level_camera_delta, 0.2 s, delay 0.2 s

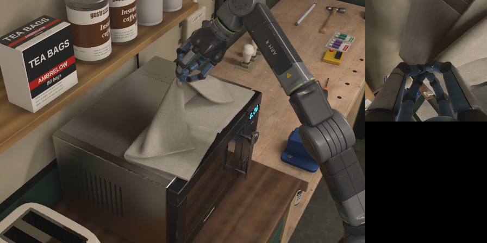R 20 675 1056, -59 81 -3, 62 42 -67, 3, tips 0 -9 144, 10 -4 144, -1 9 145, -7 0 144. Camera 1093, 2 62 78, 100 -3 0

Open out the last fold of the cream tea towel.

R449497530502537517497t500507495i486504492m501485491r512500493
